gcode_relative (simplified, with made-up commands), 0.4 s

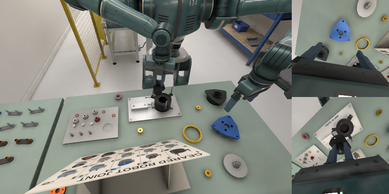R 393 -83 201, 1 -1 -100, 21 98 -1, 21. L 490 234 187, -1 0 -100, 44 -90 -1, 110. Base. Camera 825 -118 605, -65 -3 -76, -4 100 -1

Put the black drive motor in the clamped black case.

T1 G91 G1 X-14.6 Y27.4 Z-31.5 A0.0 B0.0 C0.0 S11.3
